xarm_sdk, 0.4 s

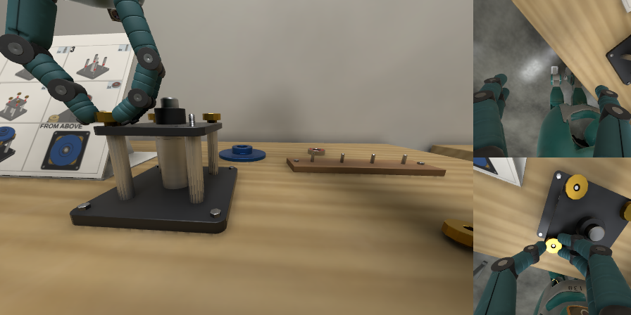R 370 -68 108, 0 0 -100, -39 -92 0, 15, tips 0 -17 145, 12 16 146, -12 15 146. L 330 150 179, 0 0 -100, 0 -100 0, 126, tips 0 75 145, 12 -74 147, -12 -74 147. Base. Camera 170 -60 100, 74 -62 -26, -65 -76 0
right.set_servo_cartesian([369.7, -67.6, 107.7, -179.8, 0.0, -23.0])
right.set_gripper_position(101)
right.move_thumb(0.0, -16.5, 145.3)
right.move_index(11.5, 15.8, 146.4)
right.move_middle(-11.5, 15.2, 146.3)
left.set_servo_cartesian([330.4, 149.7, 178.6, 180.0, 0.0, 0.0])
left.set_gripper_position(850)
left.move_thumb(0.0, 75.1, 145.4)
left.move_index(11.5, -74.1, 146.5)
left.move_middle(-11.5, -74.1, 146.5)
base.move(0.0, 0.0, 0.0)

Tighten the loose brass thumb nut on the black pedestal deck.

right.set_servo_cartesian([370.7, -69.3, 108.6, -179.9, 0.0, -70.7])
right.set_gripper_position(3)
right.move_thumb(0.0, 7.0, 133.9)
right.move_index(11.5, -1.6, 139.0)
right.move_middle(-11.5, -1.5, 139.2)
left.set_servo_cartesian([330.4, 149.5, 178.6, 180.0, 0.0, 0.0])
base.move(-0.1, -0.1, 0.0)
